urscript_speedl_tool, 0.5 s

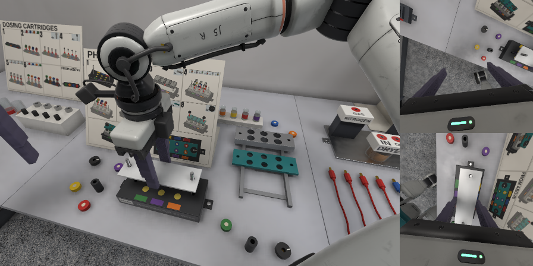R -91 346 251, 2 100 0, 24 0 97, 58. L -383 265 208, 0 100 0, 96 0 28, 128. Base. Head -25 43. Camera 451, 0 68 74, 100 0 0

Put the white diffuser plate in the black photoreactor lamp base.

speedl(in_tool([0.001, -0.001, 0.093, 0.00, 0.00, 0.00]), a=5) # right
rq_move(159) # right
speedl(in_tool([0.000, 0.000, 0.000, 0.00, 0.00, 0.00]), a=5) # left
rq_move(0) # left
set_base([0.000, 0.000, 0.000])
set_head([0.00, 0.00])
